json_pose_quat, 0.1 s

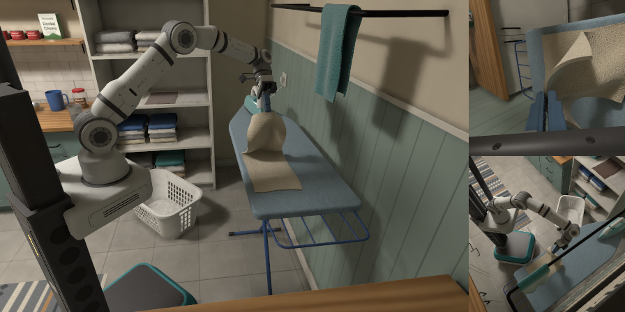R 586 -307 1103, -50 -49 -71, 50 50 -70, 3. Camera -325 -847 1481, 69 53 -48, 61 -79 0
{"arm": {"position": [0.586, -0.307, 1.103], "rotation": [0.149, -0.354, -0.855, 0.349], "gripper": 0.003}}

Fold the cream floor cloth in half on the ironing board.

{"arm": {"rotation": [0.149, -0.354, -0.854, 0.350], "gripper": 0.005}}
